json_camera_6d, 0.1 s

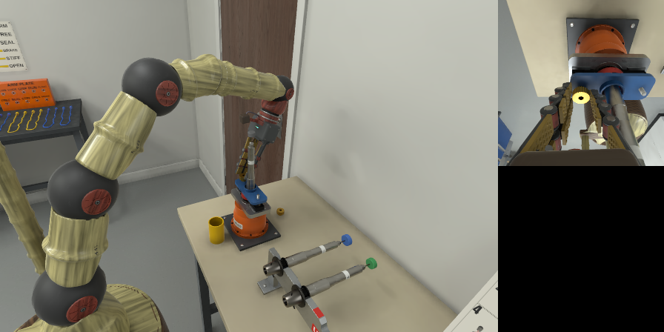R -10 18 929, -37 88 29, 50 45 -74, 27. Camera 1506, 2 -86 -51
{"arm": {"position": [-0.010, 0.018, 0.929], "rotation": [0.787, 0.131, 0.603, 0.495, 0.450, -0.743], "gripper": 0.027}}

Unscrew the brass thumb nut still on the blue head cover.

{"arm": {"position": [-0.013, 0.016, 0.931], "rotation": [0.529, -0.023, 0.848, 0.811, 0.305, -0.498], "gripper": 0.016}}
